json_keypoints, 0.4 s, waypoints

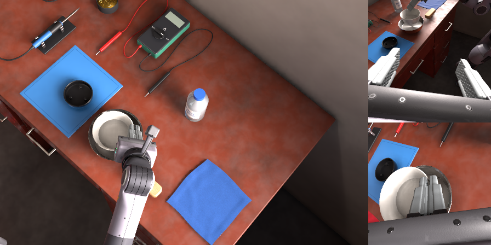R 432 -396 99, 77 4 -63, -15 -96 -25, 4. L 425 88 255, -18 -87 -46, -92 31 -22, 94. Camera 40 -419 1238, 34 -9 -94, -6 -100 7
{"right": {"points": [339.7, -401.3, 174.7, 434.2, -384.5, 101.7, 430.6, -407.4, 95.7]}, "left": {"points": [447.2, 192.5, 310.5, 372.7, 105.9, 242.8, 478.1, 70.5, 268.0]}}

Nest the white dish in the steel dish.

{"right": {"points": [341.5, -402.8, 165.8, 435.8, -387.5, 92.4, 432.7, -407.1, 87.2]}, "left": {"points": [447.3, 192.5, 310.5, 372.8, 105.9, 242.7, 478.2, 70.5, 268.0]}}
